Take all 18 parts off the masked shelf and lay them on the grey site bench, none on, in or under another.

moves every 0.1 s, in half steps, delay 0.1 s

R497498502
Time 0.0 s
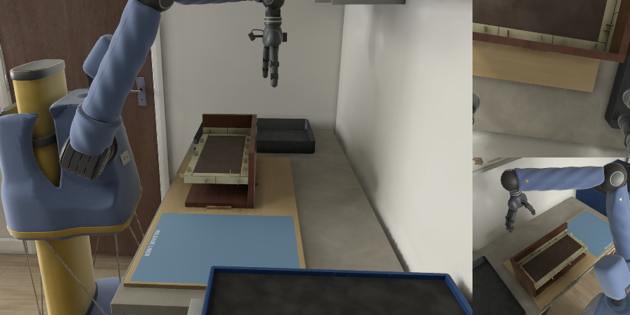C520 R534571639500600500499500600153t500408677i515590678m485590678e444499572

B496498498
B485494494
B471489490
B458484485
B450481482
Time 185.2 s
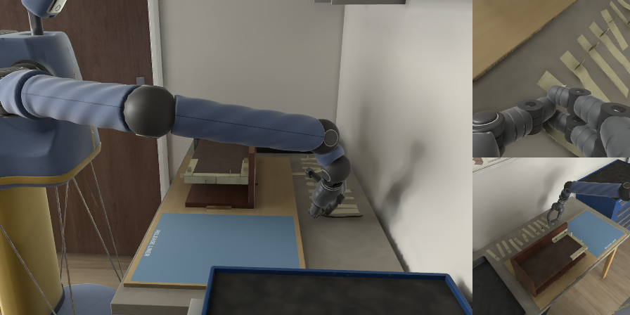C520 R568659550504577564576456548000t500493675i515506677m485507678e452562485

Rt500491500i500509500m500510499
Rt500483501i500516501m500517500
Rt500486501m500514500
Rt500490501i500510501
hold
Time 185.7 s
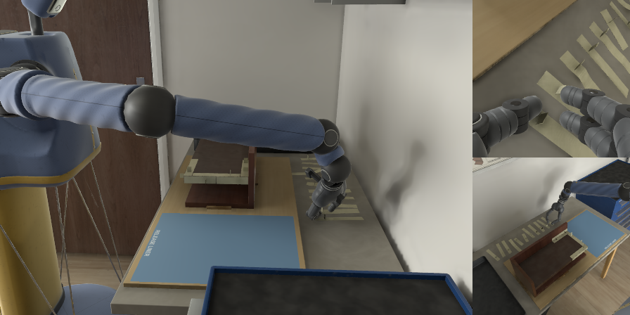C520 R568659550504577564576456548022t500477676i515521678m485522678e452562485

Ri500502500
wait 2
R497494502
R498492501
R497488500
R496480498
R495470493499498498500
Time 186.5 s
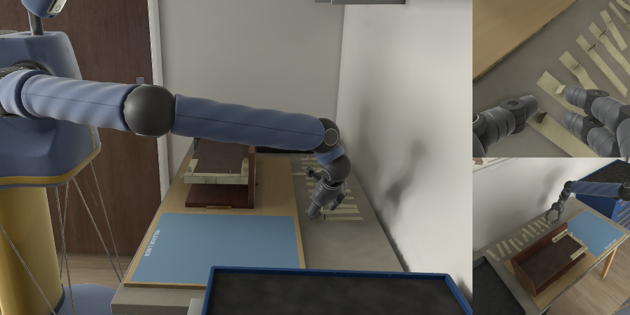C520 R568658550504577564576456548027t500475676i515524678m485524678e452562485

R490454490497496495500
R486440488493492493500
R478426486489486488500
R470416489484482484500e482426491
R460410491482478481500
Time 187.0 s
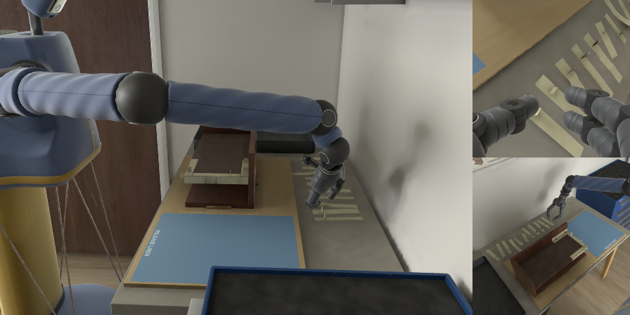C520 R565646546505579561570454554027t500475676i515524678m485524678e448553481

R452408497480474482500
R442412501479474483500
R436418510479474483500
R427424514479472483500e461426486
R422432520478470486500e463428492
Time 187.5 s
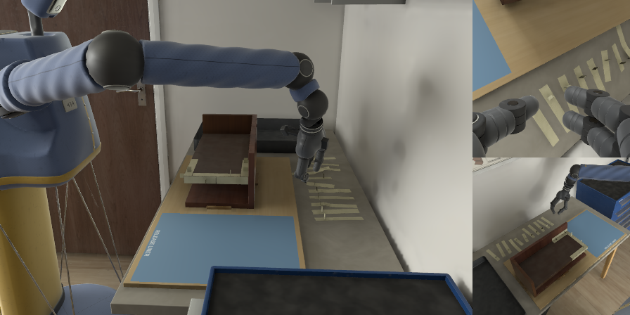C520 R552623545508588547548455576027t500475676i515524678m485524678e437531474

R418440526478470486500e464436494
R414448531479470488500e465442495
R412454535479472490500e468446500
R410462538479472490500e472450502
R408474542477470492500e477456506
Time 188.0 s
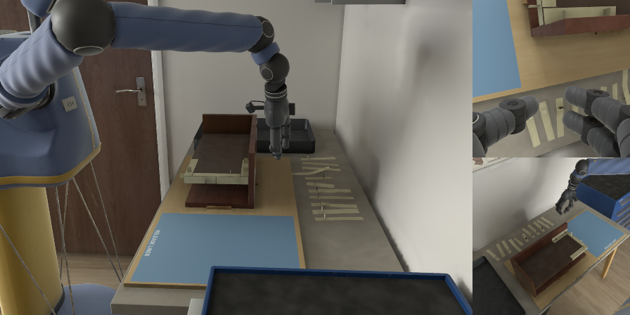C520 R530608551510594532519467592027t500475676i515524678m485524678e425513471

R406482546477470492500e482458510
R408498550478468493500e490464517
R417514548479470495500e503472522
R430534546481474497500e516484526
R448548544483480497500e526496526
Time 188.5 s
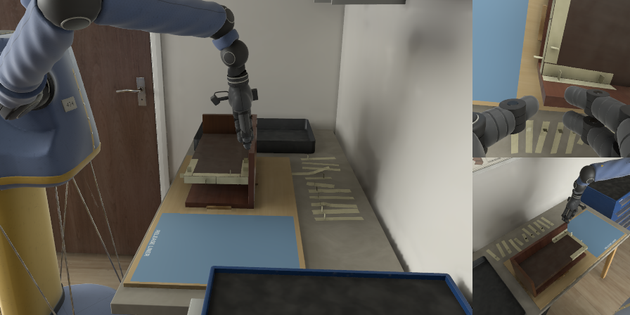C520 R504607564513598514488488599027t500475676i515524678m485524678e421501475

R471556532490486500500e529512521
R490552521496492501500e528520512
R498542511e522522504
R502524506
R502512503
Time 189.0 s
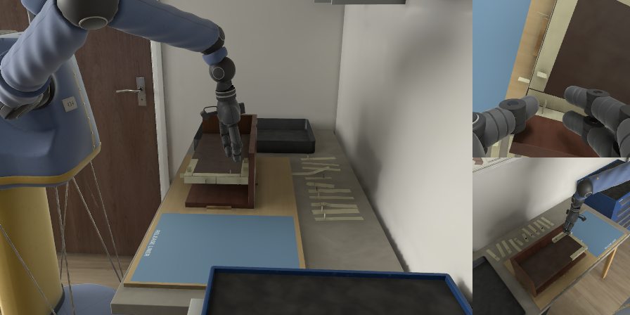C520 R500620569512599508479495598027t500475676i515524678m485524678e426503479

hold
hold
hold
hold
R501502502t500504500i500496500m500496500
R504510502t500505500i500495500m500495500
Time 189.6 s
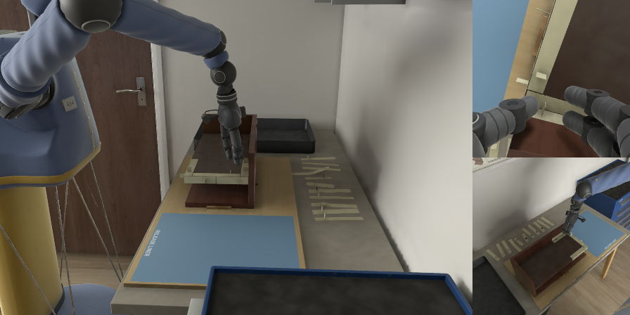C520 R500622569512599508479494598027t500475676i515524678m485524678e427504479

R508522501
R513528501t500505500i500495500m500495500
R513528501t500505500i500495500m500495500
R511522502i500495500m500495500
R507514503t500505500i500495500m500495500
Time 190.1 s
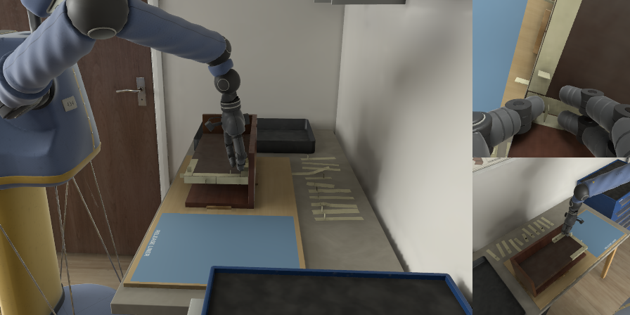C520 R504629569512599508479494598012t500482676i515517678m485517678e431509480

R502508503t500504500i500495500m500495500
Rt500504500i500495500m500495500
R498498501t500505500i500495500m500495500
Ri500495500m500495500
Rt500501500i500499500m500499500
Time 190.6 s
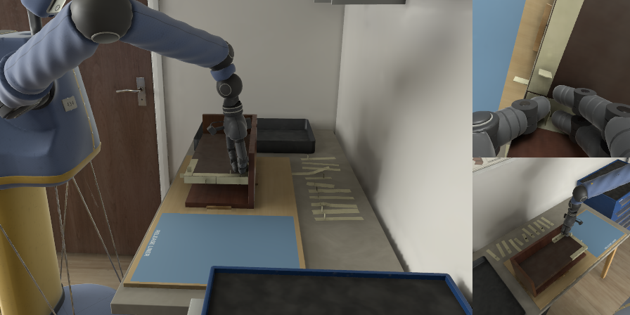C520 R504631569512599508479494598000t500488676i515510678m485511678e432510480

Rt500506497i500495498m500495498
Rt500513493i500490495m500490495
hold
Rt500508497i500495498m500493497
hold
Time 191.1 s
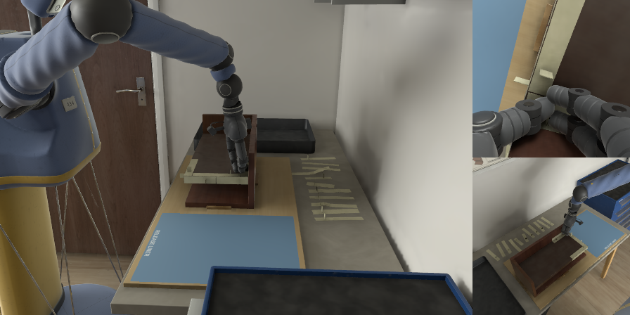C520 R504631569512599508479494598000t500492675i515504676m485507677e432510480

hold
Rt500508496i500495498m500493497
Rt500509496m500492497
Ri500494498
Rt500511495i500493497m500490496
Rt500513494i500492496m500488495
R500496503t500514493i500491496m500488494
Rt500516491i500489494m500486493
Rt500518490i500488494m500484492
R500496503499500498500t500519489i500487493m500483491
R499496506
Rt500519490e500498503
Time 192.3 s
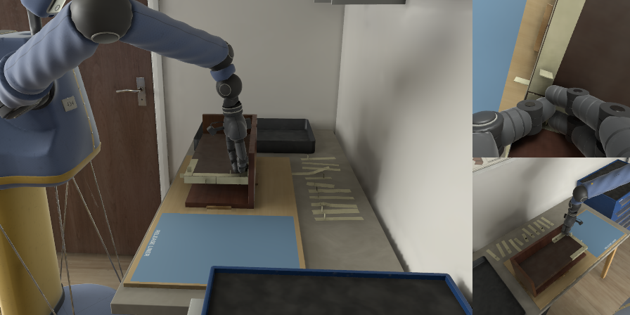C520 R504631569513599508479495598000t500493675i515503676m485506677e432510480

R499494508m500483492
R498494511500500500500
R494494512
R488494514
R480494517t500516491i500489494m500486493
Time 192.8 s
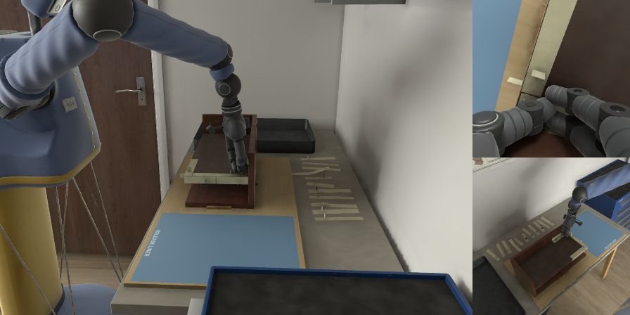C520 R503631572513599508479495598000t500494675i515503676m485504677e433509482

R473494517t500518490i500488494
R471494518t500513493i500491496m500491495
R471494518t500508497i500495499m500495498
R471494518i500495498e499498498
R471494518t500507497i500496498m500495498e497494500
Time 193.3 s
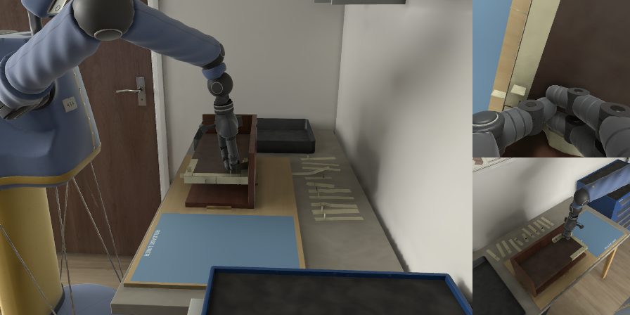C520 R497631575513599508479495598000t500494675i515504677m485505677e432508482

R471494518i500494497m500494497
R470494516i500494498m500493497
R471494515
R469494515
R463490516
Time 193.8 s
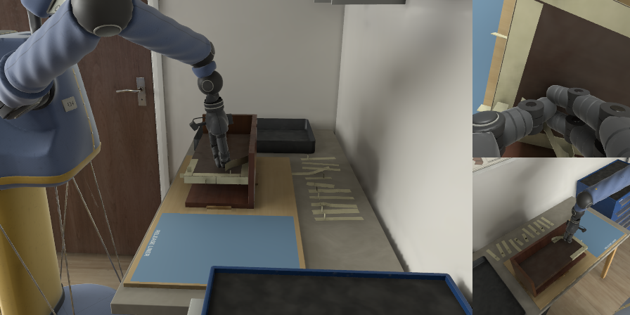C520 R490630579513599508479495598000t500494675i515504677m485505677e432507483

R458480517e489488495
R463462514e482478495
R468448510e475474493
R480452507t500509496i500493497m500493497e478480493
R491464504t500512494i500491496m500491496e485486493
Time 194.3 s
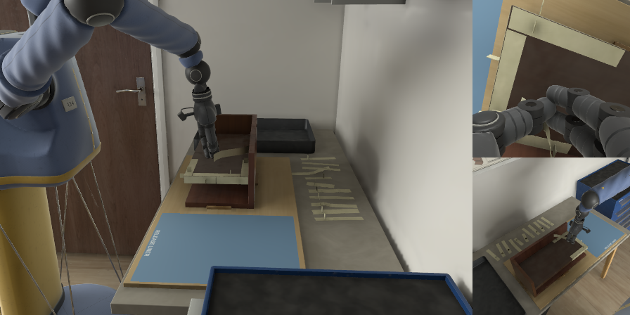C520 R481621582513599508479495598000t500494675i515504677m485505677e428502482

R498480501t500514493i500490495m500489495
R498492501t500509496i500494497m500493497
Rt500508496m500494497
hold
R498496501t500507497i500495498m500495498
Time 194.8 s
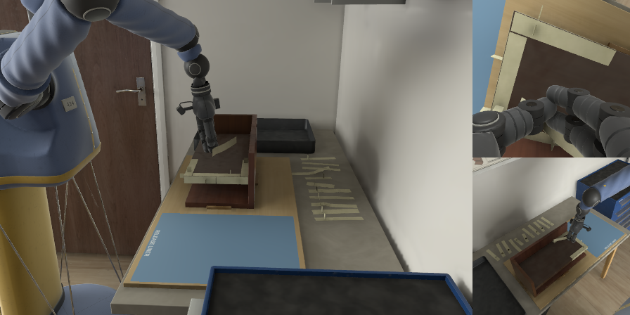C520 R480618582513599508479495598000t500494675i515504677m485505677e426499482

R501486502t500505498i500496499m500496499
R506474498500502500500t500504498i500497499m500497499
R520458491503506500500
R536446482508510501500t500503499i500498499m500497499
R558442472512518504500m500498499e474506469
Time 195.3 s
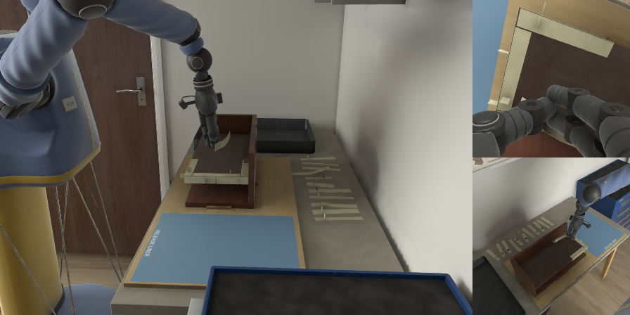C520 R484612581513599509482493598000t500494675i515504677m485505678e424498481

R572448464513524505500e481510472
R586460459516528506500t500503499e491524472
R592474458517528507500t500502499i500498499e499532474
R596486455518528509500t500503498e506536481
R596492455518530509500t500504498i500497499m500497499e514538485
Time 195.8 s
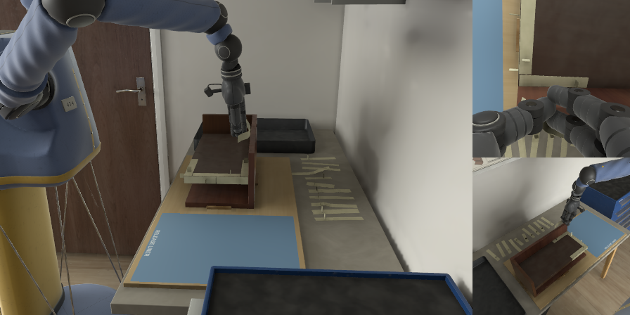C520 R508602569509597523508476597000t500494676i515505677m485505678e421503474

R594502454517530507500t500503499i500498499m500498499e520542491
R594506454516528509500t500504499i500497499m500497499e525542497
R594512456517528510500t500505498e531544503
R595516458518530512500i500496498m500496498e537546508
R592522458517528510500t500506497i500495498m500495498e541546513
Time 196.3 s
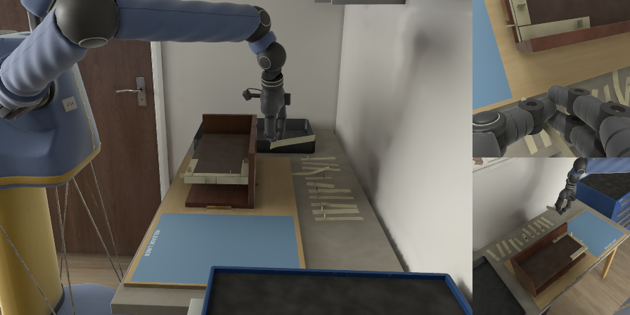C520 R534604556507593537537464586000t500494676i515505677m485506678e429513475

R592526458515528511500e546550521
R592530460516528513500t500507497i500494498m500494498e552552529
R590536462518528515500e558556538
R589544463516528516500e562560547
R585550468515526514500e566564556
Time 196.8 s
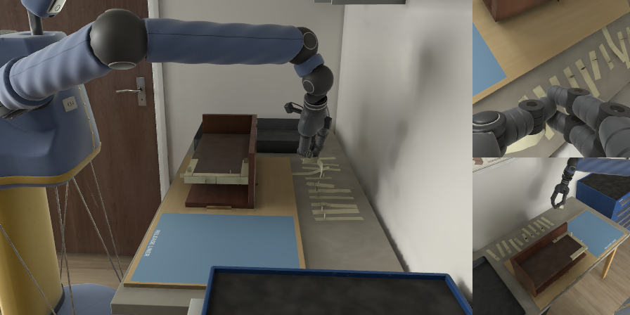C520 R557613545505587548560459569000t500494676i515504677m485505678e440523481

R580554471514522512500
R575560475511520512500
R562564481509516509500
R546564490505510504500
R524562493501504502500
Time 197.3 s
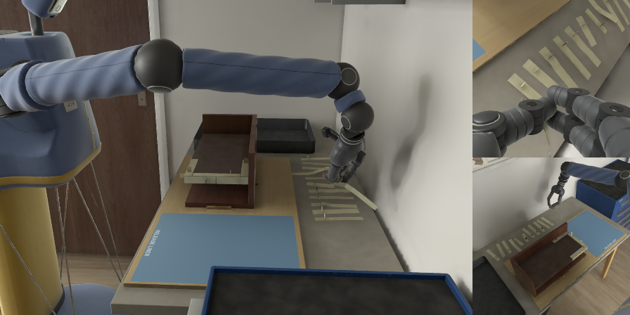C520 R577629538503582557575460552000t500494676i515504677m485505678e456539498

R504560499
R482558503t500506497i500495498m500495498
R468556503t500504498i500497499m500497499
R461554503t500503499i500498499m500498499
R463548506
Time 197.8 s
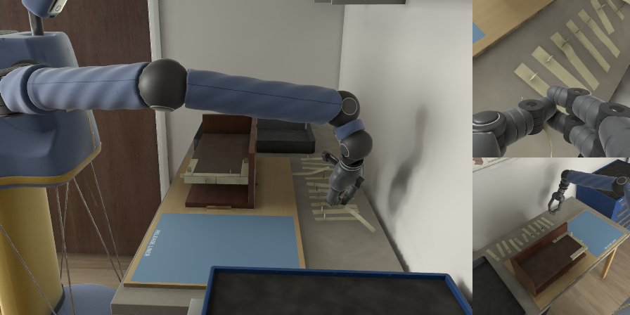C520 R574647537504582557576461552000t500494676i515504678m485505678e457552495

R466544507t500504498i500497499m500497499e485528464
R470538506t500503498i500498499m500498499e489524474
R475528503t500504498i500497499m500497499
R481520504t500503499m500498499
R487514502
